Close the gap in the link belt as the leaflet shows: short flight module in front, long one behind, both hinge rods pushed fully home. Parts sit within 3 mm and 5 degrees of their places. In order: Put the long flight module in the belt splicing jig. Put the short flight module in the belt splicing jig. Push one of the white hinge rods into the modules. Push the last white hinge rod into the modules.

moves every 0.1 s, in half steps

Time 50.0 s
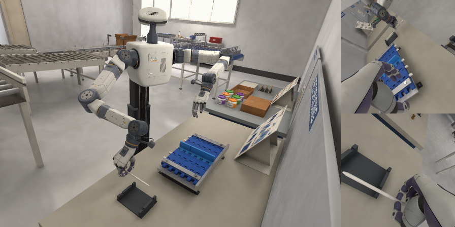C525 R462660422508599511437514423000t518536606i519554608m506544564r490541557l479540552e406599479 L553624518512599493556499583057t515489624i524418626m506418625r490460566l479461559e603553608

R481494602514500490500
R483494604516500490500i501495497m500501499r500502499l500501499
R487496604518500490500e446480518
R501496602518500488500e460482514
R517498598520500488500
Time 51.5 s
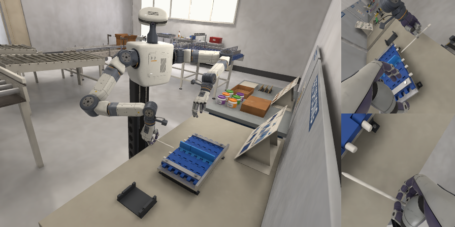C525 R491659488538575555451566444000t518536606i520553608m506545562r490543556l478541551e403610488 L553624518512599493556499583057t515489624i524418626m506418625r490460566l479461559e603553608

R520502498
hold
hold
hold
R500500498
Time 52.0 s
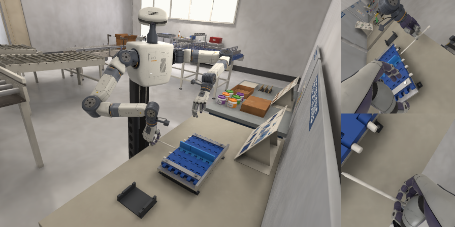C525 R493659488538575555451566444000t518536606i520553608m506545562r490543556l478541551e405612488 L553624518512599493556499583057t515489624i524418626m506418625r490460566l479461559e603553608

R504500496
R506500492
R508500492
R506500494
R506500496
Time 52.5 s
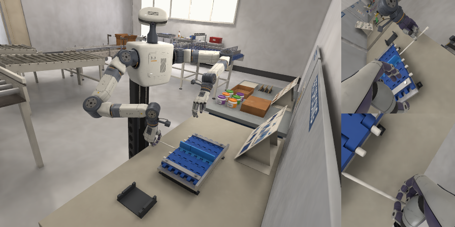C525 R494659486538575555451566444000t518536606i520553608m506545562r490543556l478541551e407612488 L553624518512599493556499583057t515489624i524418626m506418625r490460566l479461559e603553608

R508500494
R508498494
R508498494
R510500494
R506500496
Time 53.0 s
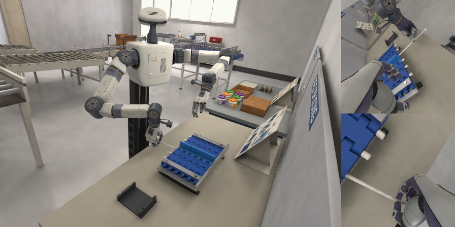C525 R497659485538575555451566444000t518536606i520553608m506545562r490543556l478541551e409612487 L553624518512599493556499583057t515489624i524418626m506418625r490460566l479461559e603553608

hold
hold
R510500494
R524500486
R540500474
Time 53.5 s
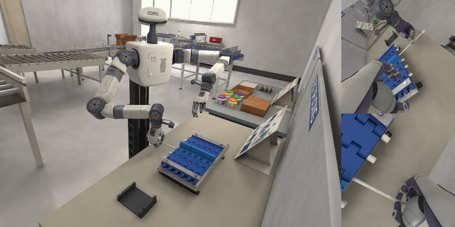C525 R500659482538574555451566444000t518536606i520553608m506545562r490543556l478541551e412613487 L553624518512599493556499583057t515489624i524418626m506418625r490460566l479461559e603553608

R552500464
R558500460
R556500462t501503499i500496498
R544500470t500501499i500499499
R528500480t500499500i500501500
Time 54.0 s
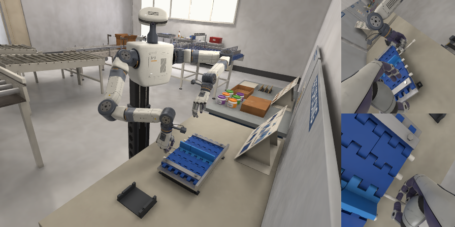C525 R514659473537574555451566444000t518536606i519554608m506545562r490543556l478541551e428613484 L553624518512599493556499583057t515489624i524418626m506418625r490460566l479461559e603553608

R514498490t500497500i500503500
R504498496t500495501i500505500
Rt500491499i499513499m500499505r500498504l500500503
R496500502t500494502i499510500m500498507r500499504l500499503
R488500508498500498500t500497500m500499508r500498507l501498506
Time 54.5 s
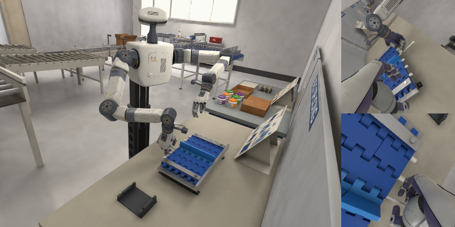C525 R515659472538575555451566444012t518528606i519565608m506544566r490541559l478541553e430613484 L553624518512599493556499583057t515489624i524418626m506418625r490460566l479461559e603553608

R474502518496500496500i499501500m500500506l500499504
R452502532494498492500m500500505r500500504l500500503
R434500544494496490500r500500502l500500502
R424500552494496488500r500500502e396488517
R426498554492494488500m500500501
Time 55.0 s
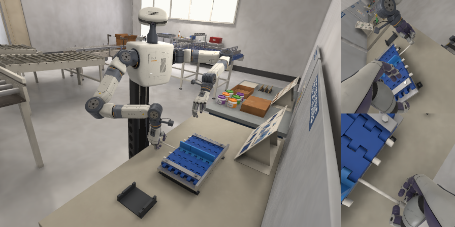C525 R499659483543575551458566438012t518528606i518566608m506543574r490541565l478539558e410613487 L553624518512599493556499583057t515489624i524418626m506418625r490460566l479461559e603553608

R458486550488492484500r500500502l501500501
R496476540488492480500
R536480504492494486500l500500501
R564492466
R580500448
